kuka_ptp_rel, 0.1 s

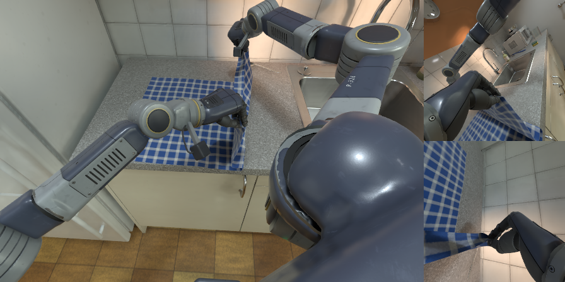R joints 69 96 -101 53 85 -35 -26, 593 -661 170, 11 -57 -82, 99 11 5, 0, tips 16 38 125, 21 51 126, 7 53 127, -13 47 122, -27 49 109. L joints -19 71 -71 70 92 -35 -28, 323 -358 184, -8 -53 -85, 14 83 -53, 0, tips 15 -43 125, 22 -52 126, 2 -50 125, -13 -48 123, -28 -49 109. Torso joints 627. Camera 88 -53 575, 47 -42 -77, -67 -75 0

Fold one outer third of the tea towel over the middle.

R: PTP_REL {A1 0.70, A2 -0.05, A3 -0.52, A4 0.61, A5 -0.69, A6 0.27, A7 0.89}
R: GRIP(0.5)
L: PTP_REL {A1 -0.56, A2 0.28, A3 -1.70, A4 0.00, A5 -0.17, A6 1.74, A7 1.09}
